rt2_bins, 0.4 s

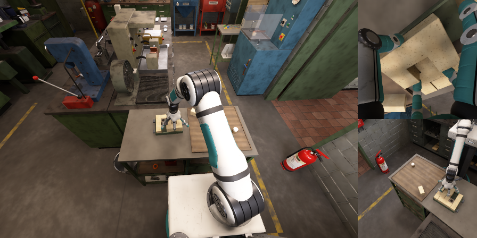R 598 176 75, -1 0 -100, 100 3 -1, 85, tips 0 -46 146, 89 -29 145, 31 42 146, -31 42 146, -100 -32 140. Base. Camera 18 183 893, 60 -4 -80, -7 -100 0

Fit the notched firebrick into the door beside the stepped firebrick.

0 129 129 123 130 128 128 143 128 128 128 128 128 128 128 128 128 128 128 128 128 128 128 128 128 128
